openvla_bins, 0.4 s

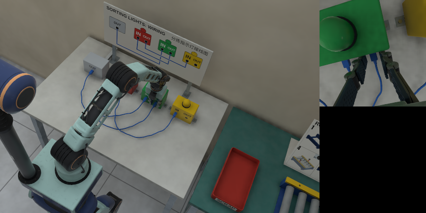R -28 -19 1720, -7 45 89, 88 44 -16, 30. Base. Camera 1468, 13 -56 -82

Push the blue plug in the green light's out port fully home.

129 128 128 128 128 128 0 128 128 128
